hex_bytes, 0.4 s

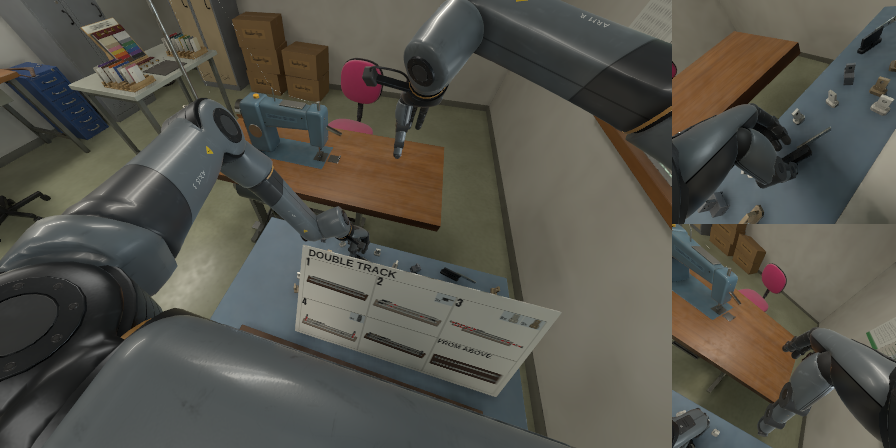R 149 299 463, 0 100 0, 29 0 96, 96, tips 17 -13 122, 29 106 123, 6 107 125, -18 107 121. L 76 694 376, 3 96 -28, -61 -21 -77, 28, tips 17 -25 123, 26 -69 125, 6 -70 124, -13 -40 67. Base. Camera 737, 0 81 59, 100 0 0

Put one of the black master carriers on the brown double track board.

8008008008008008000008008008008008008008008008008008008008117E587F800800800B36800800800800800800800800800800800800800800800
